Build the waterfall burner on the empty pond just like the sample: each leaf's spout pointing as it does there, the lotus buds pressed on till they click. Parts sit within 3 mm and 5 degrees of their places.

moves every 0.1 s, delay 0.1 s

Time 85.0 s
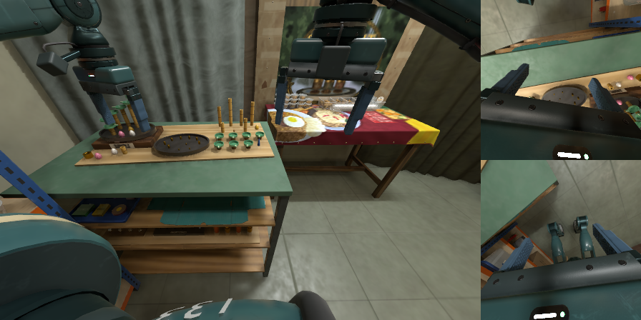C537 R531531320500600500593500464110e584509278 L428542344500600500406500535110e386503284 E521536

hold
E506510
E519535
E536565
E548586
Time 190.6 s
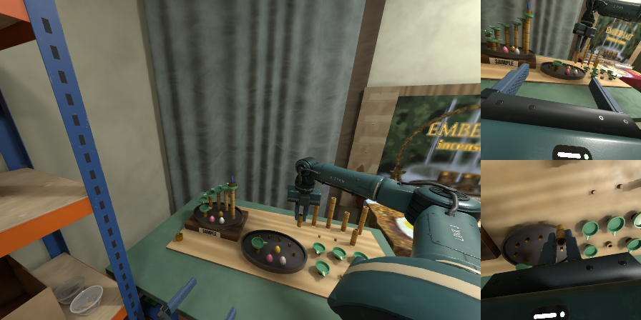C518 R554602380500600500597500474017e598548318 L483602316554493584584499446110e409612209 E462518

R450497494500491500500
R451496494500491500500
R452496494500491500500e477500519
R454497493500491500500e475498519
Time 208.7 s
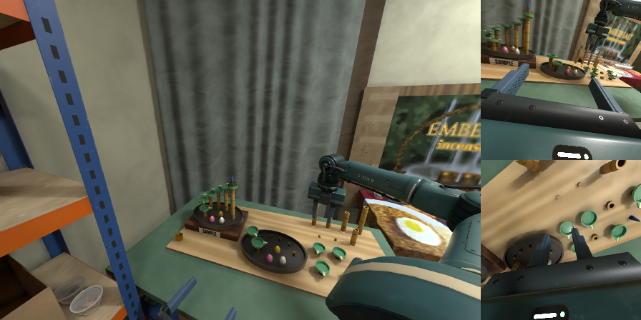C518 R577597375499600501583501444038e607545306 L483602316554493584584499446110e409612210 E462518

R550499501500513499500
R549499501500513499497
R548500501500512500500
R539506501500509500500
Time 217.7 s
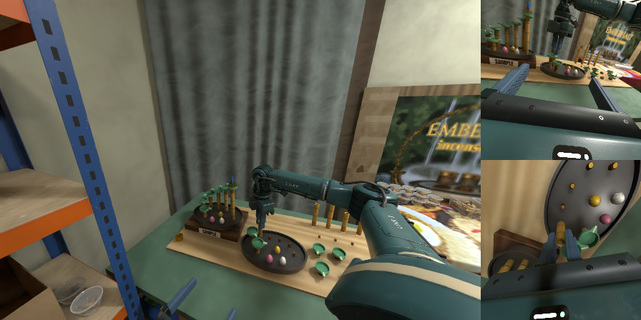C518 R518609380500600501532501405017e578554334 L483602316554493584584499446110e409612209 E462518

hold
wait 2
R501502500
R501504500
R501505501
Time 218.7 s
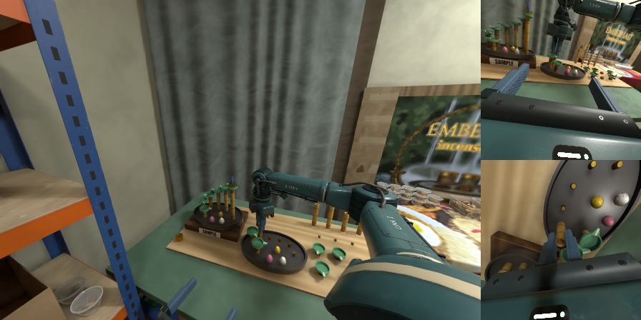C518 R518612381500600501532501405017e578555334 L483602316554493584584499446110e409612209 E462518

R500503500
R500502500
hold
hold
R500502500500500500511
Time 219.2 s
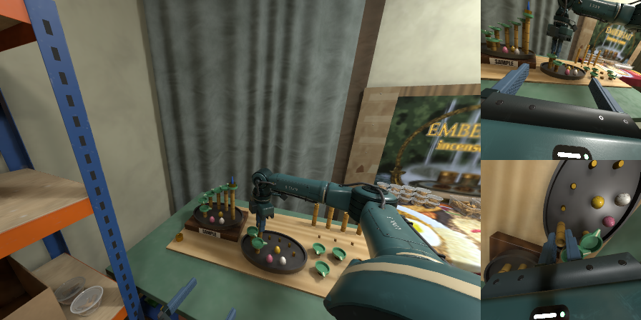C518 R518612381500600501532501405017e578555334 L483602316554493584584499446110e409612209 E462518

hold
hold
hold
R500494500
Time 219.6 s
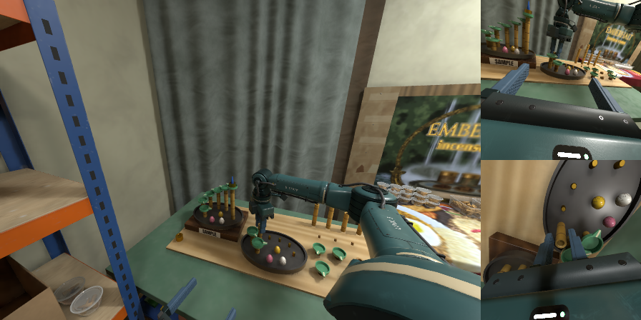C518 R518613381500600501532501405028e578555334 L483602316554493584584499446110e409612209 E462518

R500485501
R501478500
R504475498499499500504
R512480491499496500505
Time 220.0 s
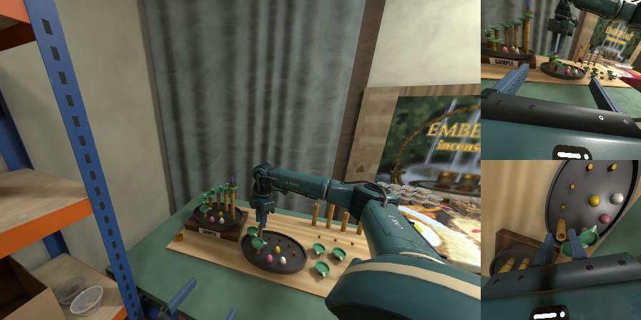C518 R519606380500600501532501405029e578554334 L483602316554493584584499446110e409612209 E462518

R524488481500492500500
R534496474500489500505
R539502472500488500500
R540505472500487500504
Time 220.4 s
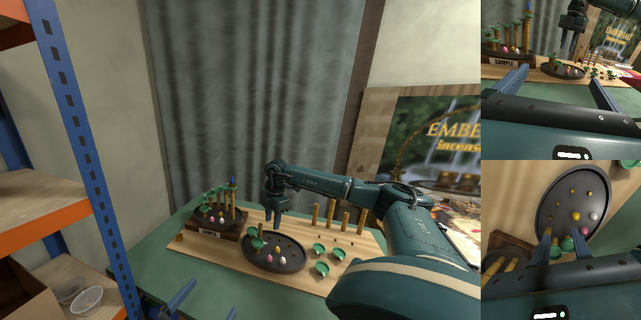C518 R530601372500600501544501410038e588551328 L483602316554493584584499446110e409612209 E462518

R539504472499487500500
R539503473499487500505e530492465
R539504475499488500500e527493463
R538505476500488500505e525492461
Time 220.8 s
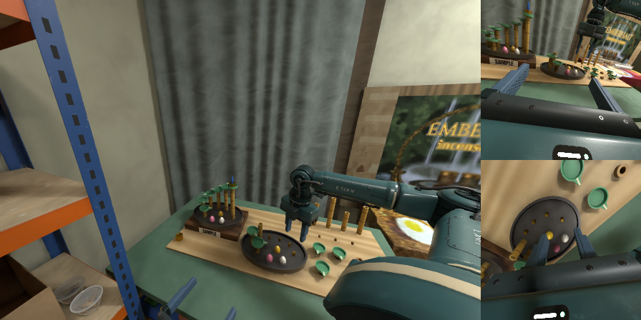C518 R548602360499600501561501421047e603545313 L483602316554493584584499446110e409612209 E462518

R538504474500487500500
R533508475500489500500
R526514481499492499500
R516517489499494499500
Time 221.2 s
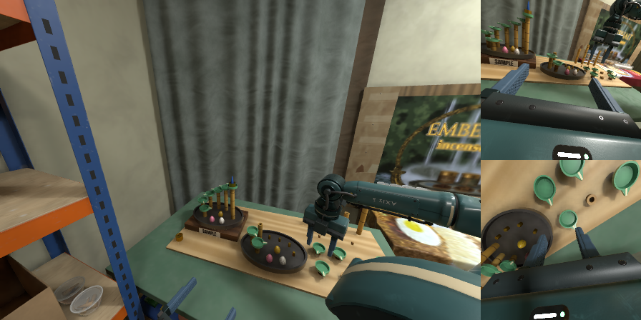C518 R563606349499600501574501432052e613542295 L483602316554493584584499446110e409612209 E462518

R506519495
R501517499500500500505
R500513500
R500510500
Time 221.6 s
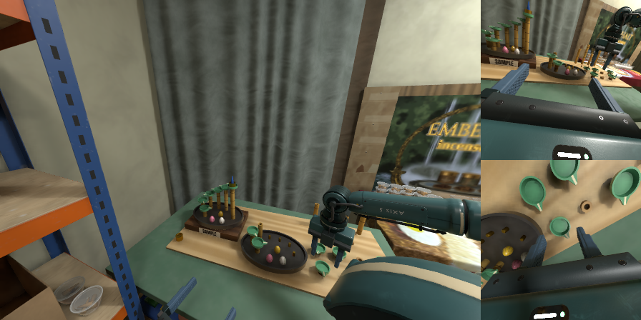C518 R565614347500600500576500435057e614541292 L483602316554493584584499446110e409612209 E462518

R500508501500500500497
R500508501
R500508500
R501506500
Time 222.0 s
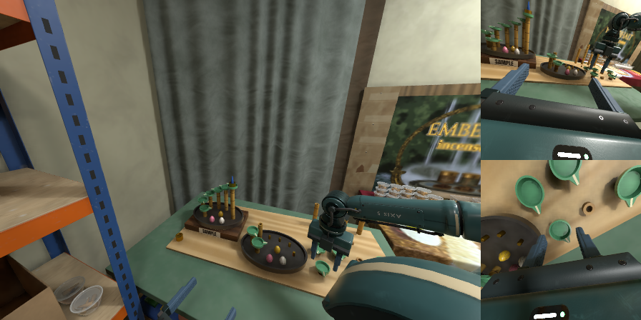C518 R565617347500600500576500435054e614541293 L483602316554493584584499446110e409612209 E462518

R501503500
hold
hold
R499503500e500504501
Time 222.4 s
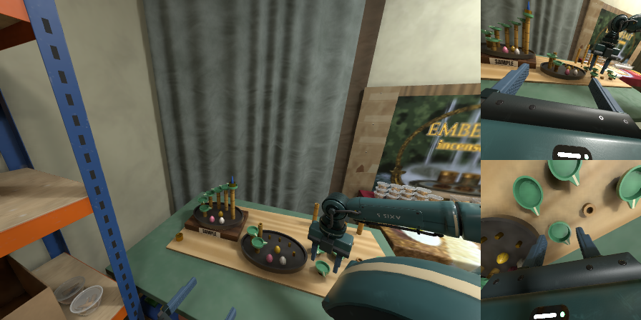C518 R566619347500600500576500435054e613541293 L483602316554493584584499446110e409612209 E462518

R498507501
R499508502
R500507501
R500507500
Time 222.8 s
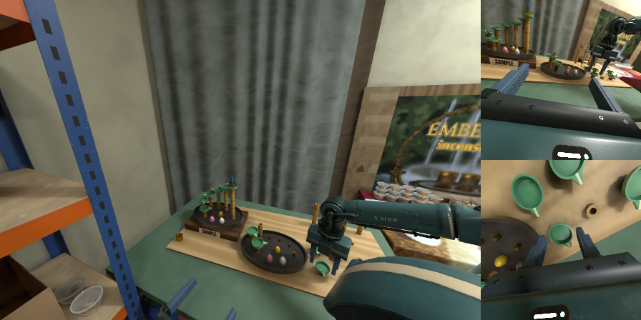C518 R565622347500600500576500435054e613542294 L483602316554493584584499446110e409612209 E462518

R500506500
R500504500
hold
hold
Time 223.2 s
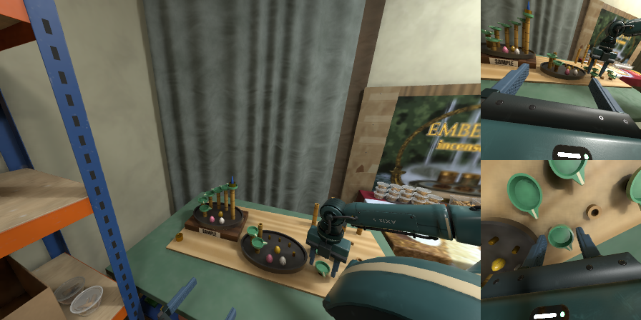C518 R565624347500600500576500435054e613542295 L483602316554493584584499446110e409612209 E462518

R500500500500500500497
hold
hold
R500499500500500500497
hold
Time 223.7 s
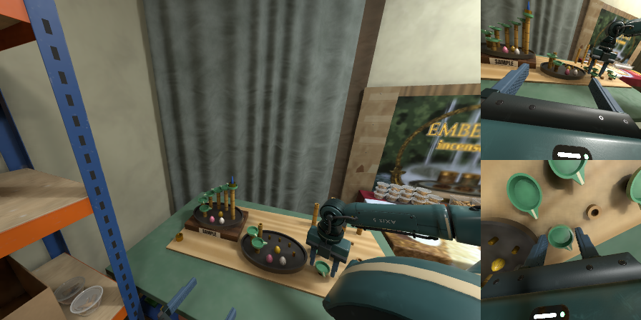C518 R565624347500600500576500435051e613542295 L483602316554493584584499446110e409612209 E462518

R500500500500500500497
hold
R500500500500500500497
hold
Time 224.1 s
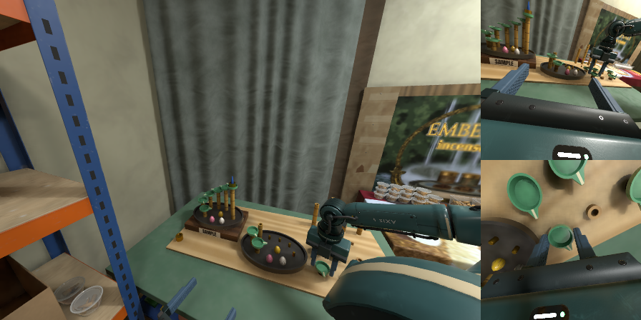C518 R565624347500600500576500435045e613542295 L483602316554493584584499446110e409612209 E462518

R500500500500500500497
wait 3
R500496500
R500493500
R500491500
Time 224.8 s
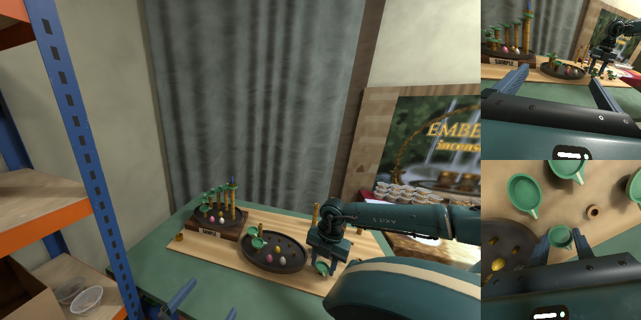C518 R565623347500600500576500435042e613542295 L483602316554493584584499446110e409612209 E462518

R500489500
R500484500
R500480501
R499478501
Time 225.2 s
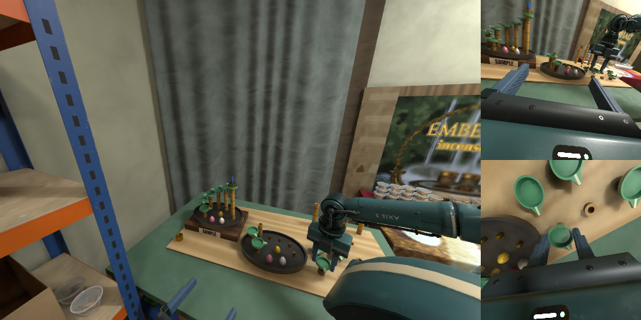C518 R565618347500600500576500435042e613541293 L483602316554493584584499446110e409612209 E462518

R499478500
R499477500e502503496
R497476502500501500500
R487478510500505500500
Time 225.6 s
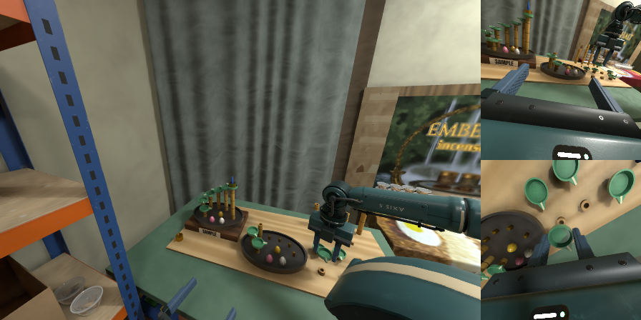C518 R565608348500600500576500435042e614542292 L483602316554493584584499446110e409612209 E462518

R476482518500509500500
R467488523500512500500
R462493526500514500500
R460494527500515500500
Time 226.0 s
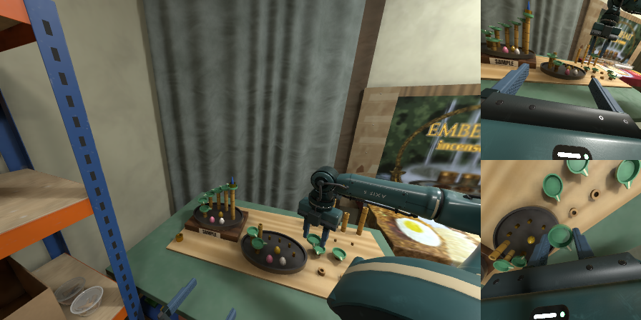C518 R556600354500600500568501426042e610544302 L483603316554493584584499446110e410612209 E462518

R460494528500515500500
R459493529500515500500
R459493529501515500500
R458495528501515500500
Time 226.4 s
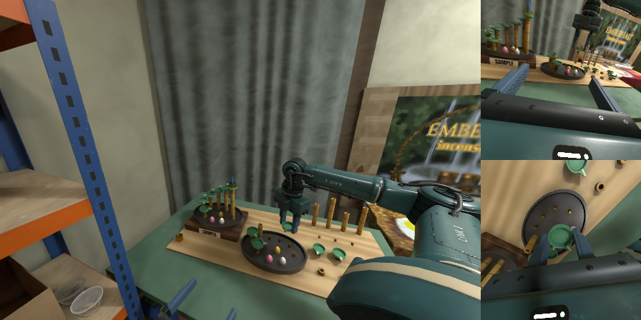C518 R538597367500600500549500413042e597548320 L483603316554493584584499446110e409612209 E462518

R459497526501515500500
R468501521500512500500
R478505515500508500500
R490507509
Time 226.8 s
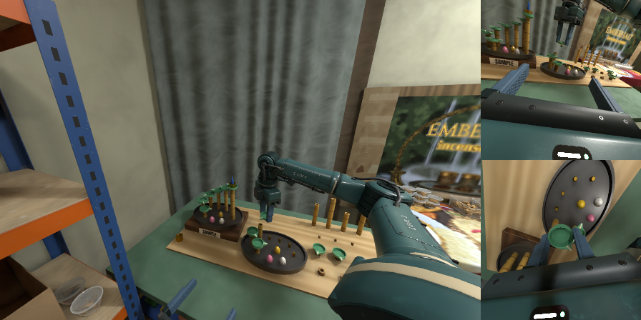C518 R521596378500600500529500404042e581551333 L483603316554493584584499446110e410612209 E462518

R497508503
R500508500
R501507499
R501506500
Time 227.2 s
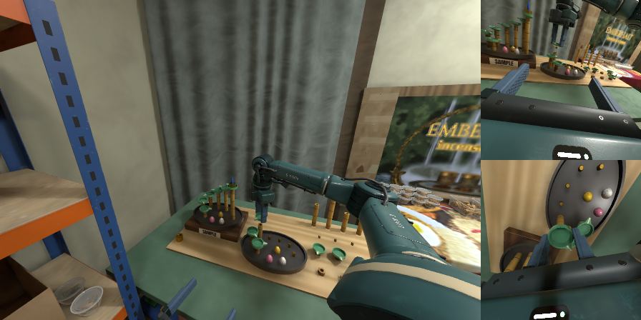C518 R518600380500600500526500404042e578553335 L483603316554493584584499446110e409612209 E462518

R500506500
hold
hold
R500500500
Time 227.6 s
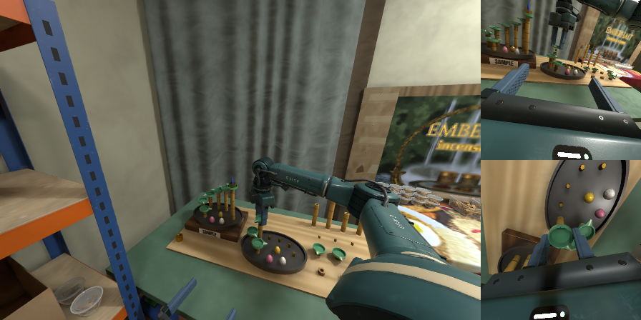C518 R518602380500600500526500404042e578553334 L483603316554493584584499446110e409612209 E462518

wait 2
R499502501
R498504502
R499504502
R500502501
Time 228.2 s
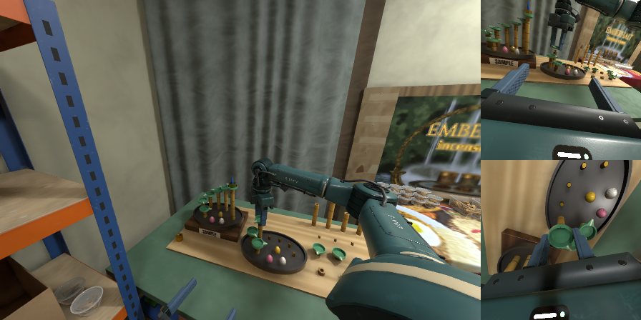C518 R518603381500600500526500404042e578553335 L483603316554493584584499446110e409612209 E462518

R500501500
R500502500
R500502500
R499502500
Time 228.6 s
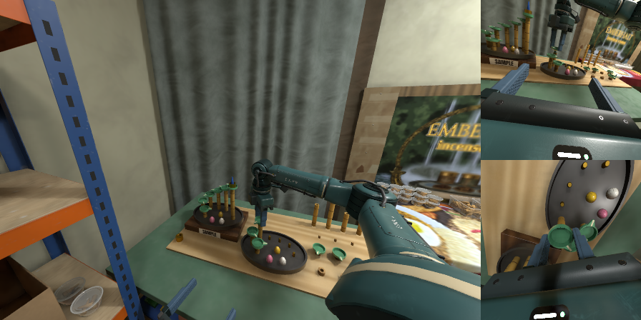C518 R518604381500600500526500404042e577554335 L483603316554493584584499446110e409612209 E462518

hold
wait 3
R501500500
hold
hold
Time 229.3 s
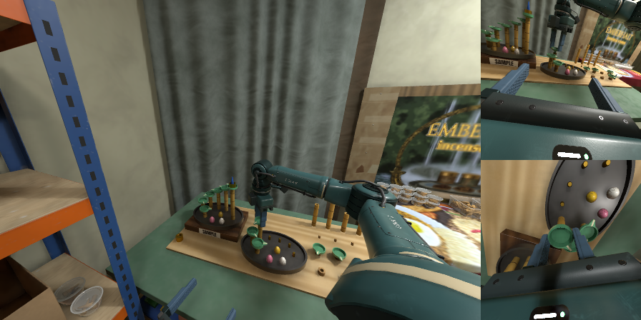C518 R518604381500600500526500404042e577554335 L483603316554493584584499446110e409612209 E462518

R500500499
hold
hold
hold
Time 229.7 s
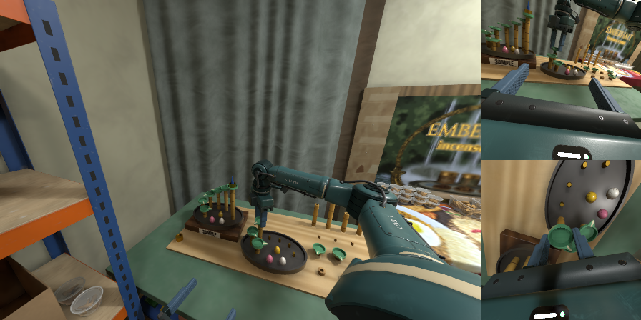C518 R518604381500600500526500404042e578554335 L483603316554493584584499446110e409612209 E462518

R500501500
R500502500
hold
R501502500
R501502500
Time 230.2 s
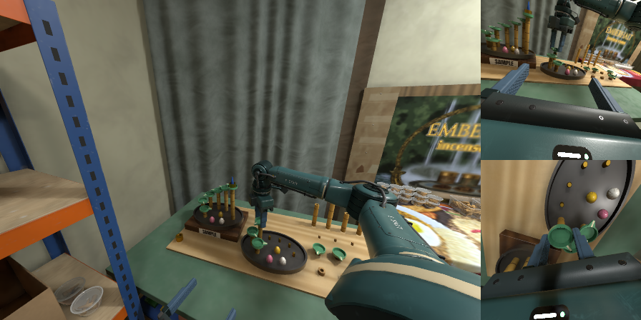C518 R518605381500600500526500404042e578554334 L483603316554493584584499446110e409612209 E462518

R501502500
R500502500
R500502500
hold
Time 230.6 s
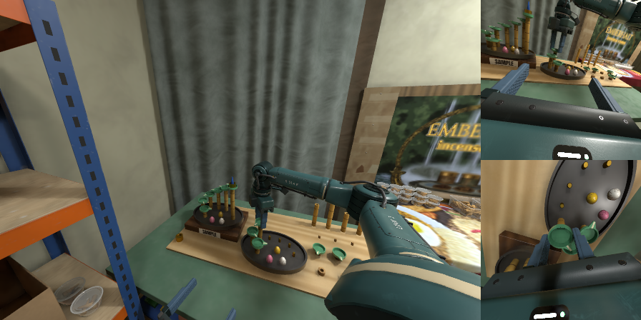C518 R518606381500600500526500404042e578554334 L483603316554493584584499446110e409612209 E462518

R500501500
hold
hold
R500501500500500500512
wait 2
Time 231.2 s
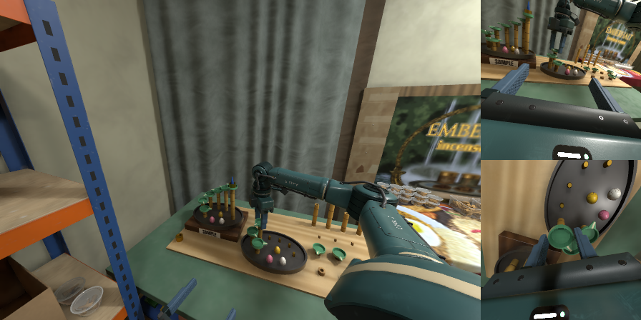C518 R518606381500600500526500404052e578554334 L483603316554493584584499446110e409612209 E462518

hold
R500494500
R500485500
R500479501
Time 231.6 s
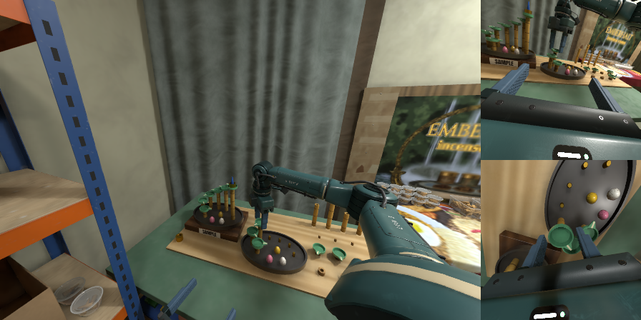C518 R518605381500600500526500404054e578554334 L483603316554493584584499446110e409612209 E462518

R501477501
R509478501500502500500
R522479500500505500500
R535485499500507500500
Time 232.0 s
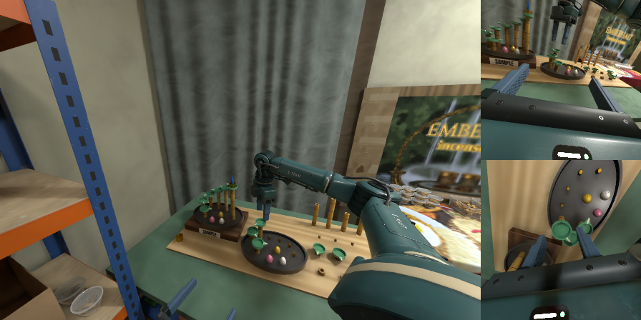C518 R521595381500600500524500403054e578552334 L483603316554493584584499446110e410612209 E462518

R545493499500509500500
R550498498500510500500
R551497497500510500500
R549496498500510500500
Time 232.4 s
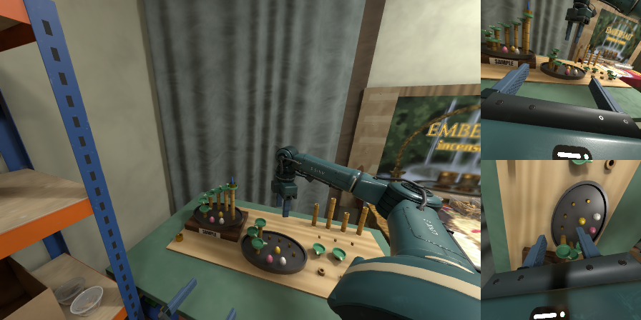C518 R541592380500600501511501401054e590549327 L483603316554493584584499446110e409612209 E462518

R548497500500510500500
R548498500500510500500
R550498498500510500500e518499479
R550497497500510499500
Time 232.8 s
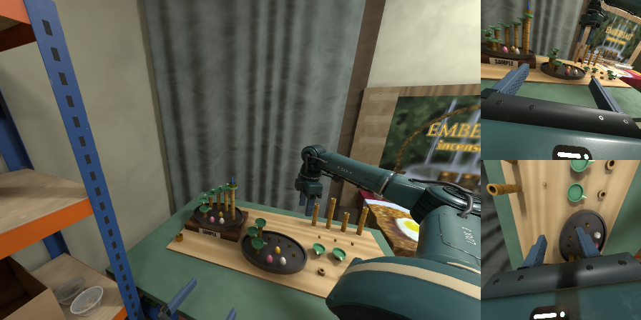C518 R562590380499600501495501400054e600547317 L483603316554493584584499446110e409612209 E462518

R549497497499510499500
R549498500499510500503
R550500504500510500500
R549502510500510500497
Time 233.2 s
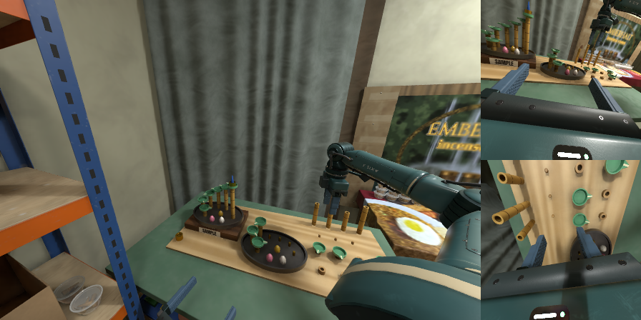C518 R584588380500600500480500402057e606544309 L483601316554493584584499446110e409612210 E462518

R546503517500509499500
R542504524501509499497
R538503529501509499500
R531507526500507500497
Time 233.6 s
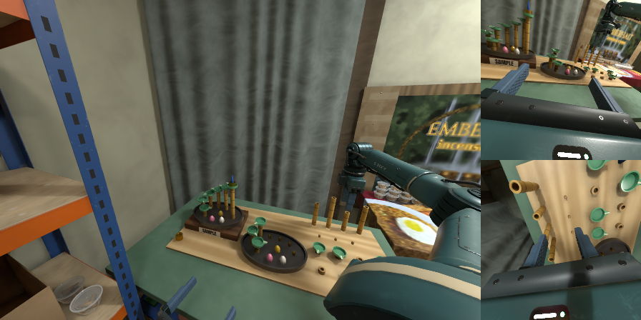C518 R604589388500600501466500406050e604545311 L483601316554493584584499446110e409612210 E462518

R520515519500504500500e480504523
R512518512501503499497e488501513
R505518506
R501516503500500499497
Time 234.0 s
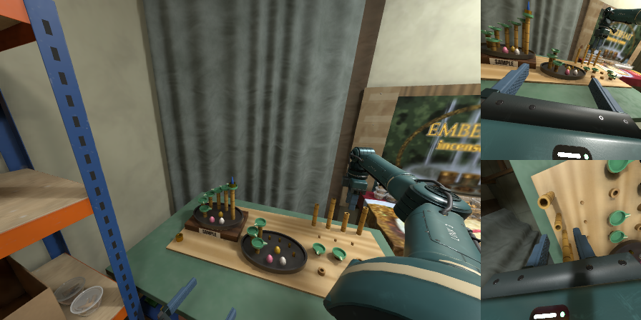C518 R613597395499600500460500408044e596548321 L483603316554493584584499446110e409612209 E462518

R500512502
R499509502500500500497
R499507501
R499507501501500500497
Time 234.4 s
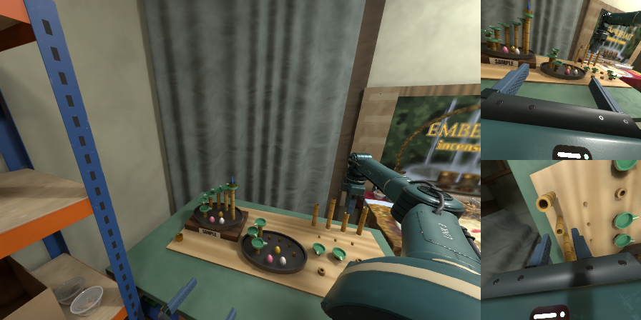C518 R613602395500600500460500408038e595549322 L483603316554493584584499446110e409612209 E462518

R500507501
R500505500
hold
hold
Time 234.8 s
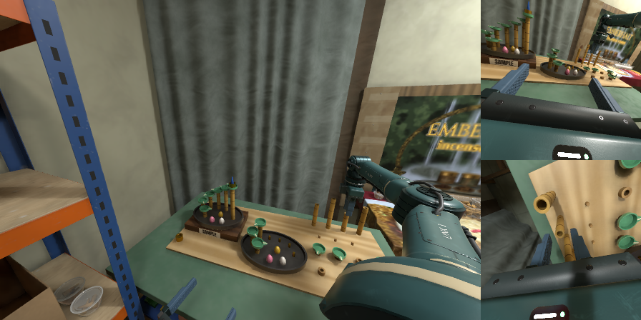C518 R612604396500600501460501408035e595550322 L483603316554493584584499446110e409612209 E462518

hold
R501504500500500500503
R502507501
R502508501499500500497
R501508501
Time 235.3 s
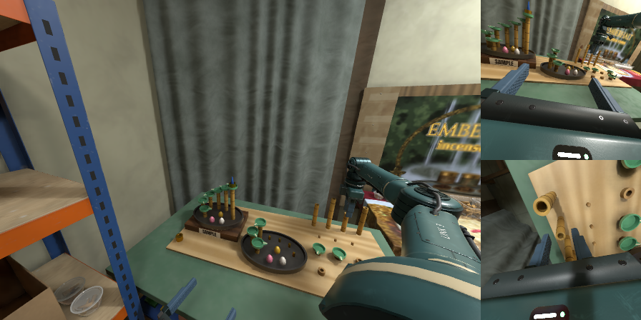C518 R613606396500600501460501408037e595550322 L483603316554493584584499446110e409612209 E462518

R500508500
R500507500
R501507500
R501507501
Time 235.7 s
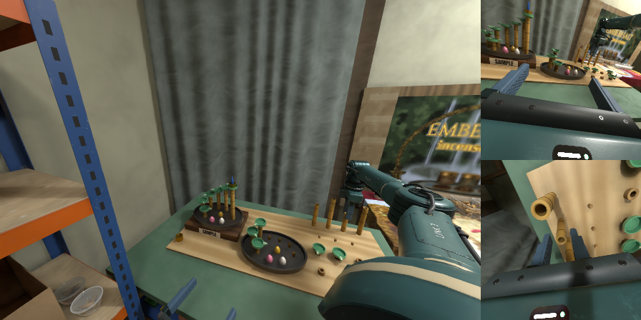C518 R613609396500600500460500408034e594551323 L483603316554493584584499446110e409612209 E462518

R501504500
R500502500
R500500500
R500500500500500500497
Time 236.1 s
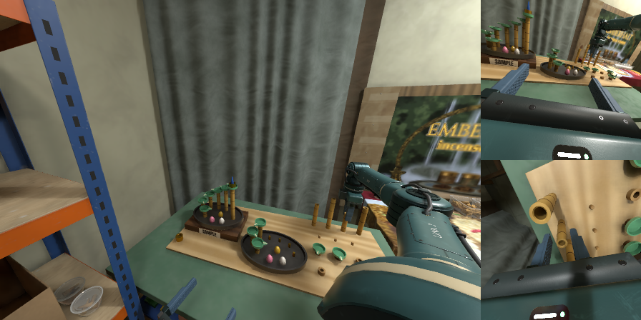C518 R613611396500600500460500408034e593552323 L483603316554493584584499446110e409612209 E462518

hold
R500500500501500500497
hold
R500500500500500500497
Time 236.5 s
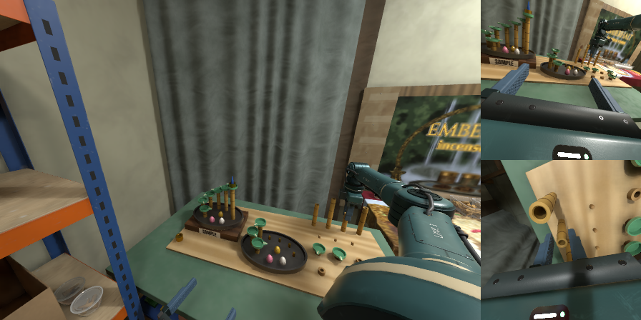C518 R613611396500600501460501408028e594551323 L483603316554493584584499446110e409612209 E462518

hold
R500500500500500500497
hold
R500500500500500500497
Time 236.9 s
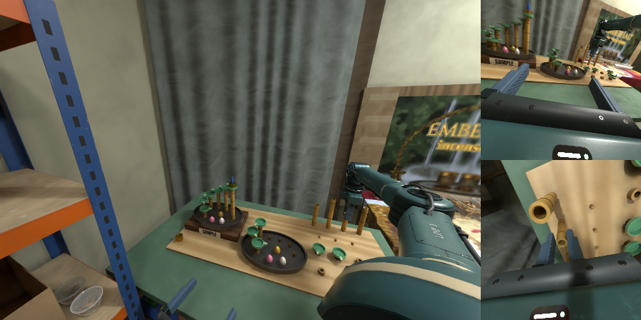C518 R613611396500600501460501408022e594551323 L483603316554493584584499446110e409612209 E462518

hold
R500500500500500500497
hold
R500500500500500500497
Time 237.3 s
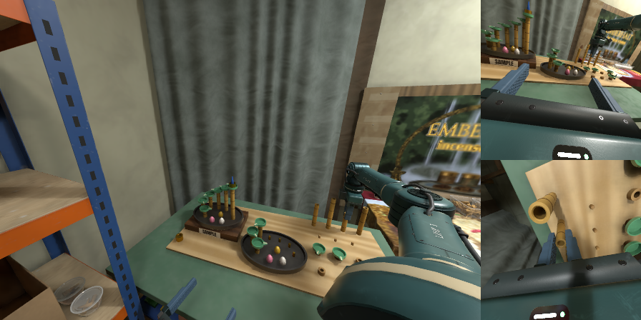C518 R613611396500600501460501408017e594551323 L483603316554493584584499446110e409612209 E462518

hold
R500499500
R500496500
R500493500
R499491500
R499490500
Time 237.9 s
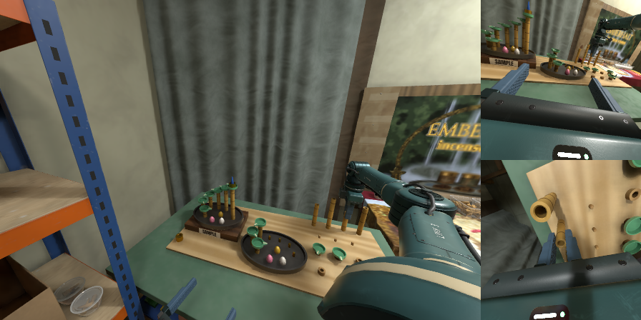C518 R613609396500600501460501408017e594551323 L483603316554493584584499446110e409612209 E462518

R500485500
R499480499
R495477497
R489476494
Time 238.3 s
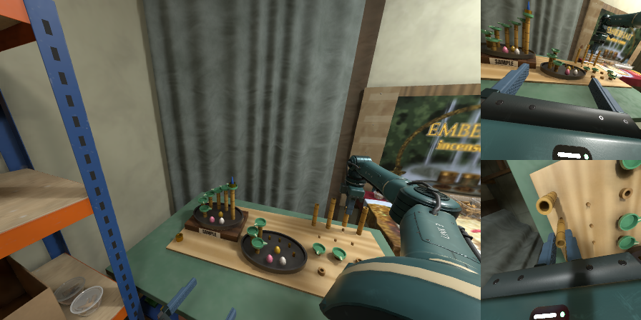C518 R613603396500600501460501408017e595550322 L483603316554493584584499446110e409612209 E462518

R478481486
R467487478
R460492473
R456494473
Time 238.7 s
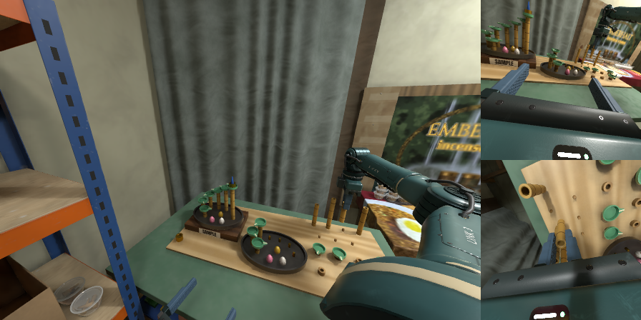C518 R604595390501600501460501408017e602546314 L483603316554493584584499446110e409612209 E462518

R453496478
R452497485499499501500
R451498491
R450499496499499500500
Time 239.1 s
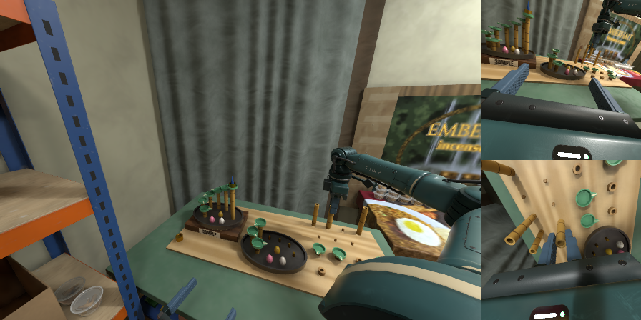C518 R584592381501600501461501408017e606543308 L483603316554493584584499446110e409612209 E462518

R450500499
R451500500500498501500
R451500502
R450499502500499500500
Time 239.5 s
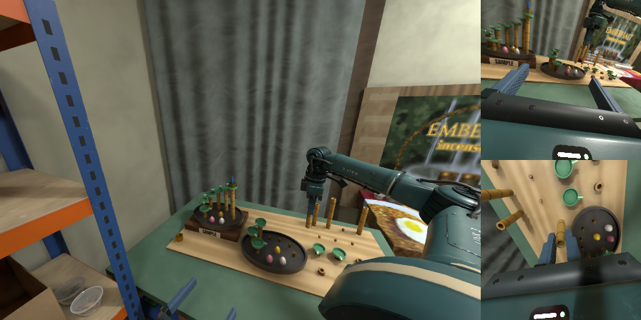C518 R562592380500600501462501407017e601546315 L483603316554493584584499446110e409612209 E462518

R448499502500499500500
R449499502500498501500e474508524
R454502501e475505521
R460506500500499500500
